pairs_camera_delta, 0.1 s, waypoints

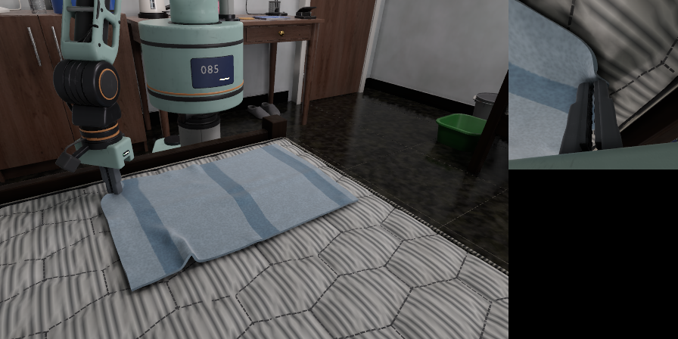R -280 56 632, -2 87 50, -97 -13 20, 3. Camera 914, 2 -87 -50

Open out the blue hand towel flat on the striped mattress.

position x=+7 y=-26 z=-17 rotation rx=+0.0 ry=-0.3 rz=+0.1 grip=+2
